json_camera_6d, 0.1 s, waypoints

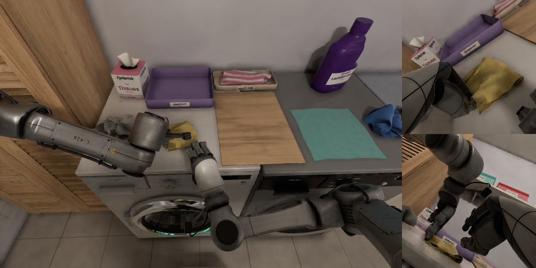R -28 60 589, -29 -39 87, -13 -89 -44, 12, tips 16 37 134, 25 65 135, 6 65 135, -11 65 131. L -123 30 675, -1 61 79, 16 78 -60, 0, tips 17 -43 133, 17 -62 134, 7 -49 68, -11 -46 60. Base. Head 0 49. Camera 548, 0 -66 -75
{"right": {"position": [-0.028, 0.060, 0.589], "rotation": [-0.946, 0.246, -0.209, -0.134, -0.888, -0.440], "gripper": 0.012, "thumb": [0.016, 0.037, 0.134], "index": [0.025, 0.065, 0.135], "middle": [0.006, 0.065, 0.135], "ring": [-0.011, 0.065, 0.131]}, "left": {"position": [-0.123, 0.030, 0.675], "rotation": [0.987, -0.121, 0.108, 0.162, 0.783, -0.601], "gripper": 0.000, "thumb": [0.017, -0.043, 0.133], "index": [0.017, -0.062, 0.134], "middle": [0.007, -0.049, 0.068], "ring": [-0.011, -0.046, 0.060]}, "base": [0.000, 0.000, 0.000], "head": [0.000, 0.851]}

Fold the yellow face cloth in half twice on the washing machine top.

{"right": {"position": [-0.028, 0.060, 0.588], "rotation": [-0.947, 0.246, -0.209, -0.133, -0.888, -0.440], "gripper": 0.012, "thumb": [0.016, 0.036, 0.134], "index": [0.025, 0.064, 0.135], "middle": [0.006, 0.065, 0.135], "ring": [-0.011, 0.067, 0.131]}, "left": {"position": [-0.122, 0.028, 0.673], "rotation": [0.987, -0.121, 0.108, 0.162, 0.783, -0.601], "gripper": 0.001, "thumb": [0.018, -0.053, 0.130], "index": [0.019, -0.051, 0.130], "middle": [0.007, -0.049, 0.068], "ring": [-0.011, -0.047, 0.060]}, "base": [0.000, 0.000, 0.000], "head": [0.006, 0.858]}
